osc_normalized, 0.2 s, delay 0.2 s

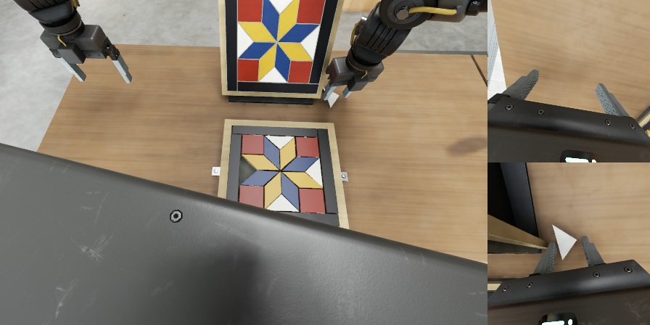R 581 -132 25, 13 5 -99, 39 -92 0, 48. L 435 462 86, 0 0 -100, 20 -98 0, 110. Base. Head 14 66. Camera 108 15 506, 39 10 -91, 24 -97 0

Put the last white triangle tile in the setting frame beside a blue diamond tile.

[0.003, 0.001, -0.016, 0.000, 0.000, 0.000, 0.12, 0.000, 0.000, 0.000, 0.000, 0.000, 0.000, -1.00, 0.000, 0.000, 0.000, 0.000, 0.000]
